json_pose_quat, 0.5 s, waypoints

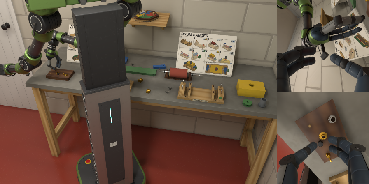R 530 203 85, 4 -6 -100, 54 -84 8, 24, tips 0 -21 146, 12 20 147, -12 20 147. L 546 301 165, -2 -95 32, 49 -29 -82, 28, tips 0 23 129, 12 -22 131, -12 -22 131. Base. Camera -1283 290 1102, 74 -31 -59, -39 -92 -1
{"right": {"position": [0.530, 0.203, 0.085], "rotation": [0.036, 0.959, 0.281, 0.010], "gripper": 0.024, "thumb": [0.000, -0.021, 0.146], "index": [0.012, 0.020, 0.147], "middle": [-0.012, 0.020, 0.147]}, "left": {"position": [0.546, 0.301, 0.165], "rotation": [0.201, 0.154, 0.561, -0.788], "gripper": 0.028, "thumb": [0.000, 0.023, 0.129], "index": [0.012, -0.022, 0.131], "middle": [-0.012, -0.022, 0.131]}, "base": [0.000, 0.000, 0.000]}

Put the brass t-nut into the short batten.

{"right": {"position": [0.531, 0.205, 0.058], "gripper": 0.013, "thumb": [0.000, -0.012, 0.143], "index": [0.012, 0.012, 0.145], "middle": [-0.012, 0.013, 0.145]}, "left": {"position": [0.545, 0.301, 0.165], "rotation": [0.200, 0.152, 0.559, -0.790], "thumb": [0.000, 0.022, 0.129], "middle": [-0.012, -0.021, 0.131]}}
